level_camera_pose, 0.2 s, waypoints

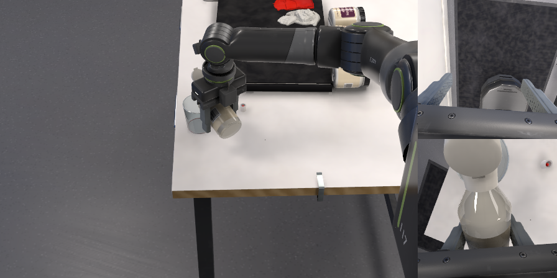R -10 1001 1169, -2 100 3, 84 0 54, 57. L -263 1014 294, 0 100 0, 0 0 100, 110. Camera 1081, -2 67 74, 100 3 0
R497750542498600503584500554057 L434753324500600500500500600110

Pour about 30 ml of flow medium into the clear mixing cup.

R497750542499600501584500554052 L434753323500600500500500600110
